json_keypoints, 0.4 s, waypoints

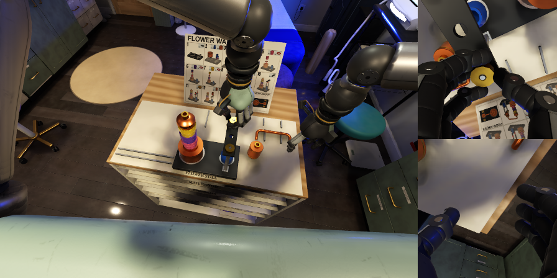R 445 -302 992, -1 0 -100, 42 -91 -1, 64, tips 0 -41 145, 23 40 146, 0 40 147, -23 40 147. L 477 -57 1079, 0 0 -100, 62 78 0, 20, tips 0 15 143, 23 -5 143, 0 -23 147, -23 -5 142. Base. Head 3 58. Camera 125 1 1516, 53 3 -85, 5 -100 0
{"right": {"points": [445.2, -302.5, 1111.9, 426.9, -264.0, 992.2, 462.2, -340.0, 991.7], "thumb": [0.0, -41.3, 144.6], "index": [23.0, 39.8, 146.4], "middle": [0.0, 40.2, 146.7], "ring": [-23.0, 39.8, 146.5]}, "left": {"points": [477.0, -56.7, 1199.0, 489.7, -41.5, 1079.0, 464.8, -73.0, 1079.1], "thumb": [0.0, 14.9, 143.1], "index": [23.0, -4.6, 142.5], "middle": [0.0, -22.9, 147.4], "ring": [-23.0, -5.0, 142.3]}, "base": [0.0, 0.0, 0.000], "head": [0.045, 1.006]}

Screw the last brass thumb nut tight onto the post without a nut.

{"right": {"points": [444.9, -302.5, 1112.0, 426.6, -263.9, 992.3, 462.1, -340.1, 991.8], "thumb": [0.0, -41.7, 144.6], "index": [23.0, 40.1, 146.4], "middle": [0.0, 39.9, 146.7], "ring": [-23.0, 40.2, 146.5]}, "left": {"points": [480.9, -57.5, 1198.3, 493.8, -58.0, 1078.3, 468.5, -57.7, 1078.3], "thumb": [0.0, -0.6, 135.2], "index": [23.0, -4.4, 142.6], "middle": [0.0, 0.6, 140.1], "ring": [-23.0, -4.8, 142.3]}}
